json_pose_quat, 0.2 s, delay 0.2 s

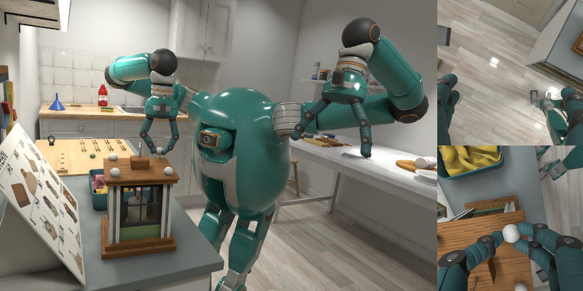R 418 24 234, 0 0 -100, -81 59 0, 13, tips 0 -16 146, 12 17 146, -12 12 146. L 325 453 338, 30 0 -95, 0 -100 0, 126, tips 0 75 145, 12 -74 147, -12 -74 147. Base. Camera 955 643 451, -77 -59 -23, -62 77 10
{"right": {"position": [0.418, 0.024, 0.234], "rotation": [0.000, 0.454, -0.891, -0.001], "gripper": 0.013, "thumb": [0.000, -0.016, 0.146], "index": [0.012, 0.017, 0.146], "middle": [-0.012, 0.012, 0.146]}, "left": {"position": [0.325, 0.453, 0.338], "rotation": [0.001, 0.989, 0.000, 0.151], "gripper": 0.126, "thumb": [0.000, 0.075, 0.145], "index": [0.012, -0.074, 0.147], "middle": [-0.012, -0.074, 0.147]}, "base": [0.000, 0.000, 0.000]}

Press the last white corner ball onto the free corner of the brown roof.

{"right": {"position": [0.419, 0.024, 0.226], "rotation": [0.000, 0.454, -0.891, 0.002], "gripper": 0.000, "thumb": [0.000, -0.005, 0.141], "index": [0.012, 0.006, 0.142], "middle": [-0.012, 0.008, 0.145]}}
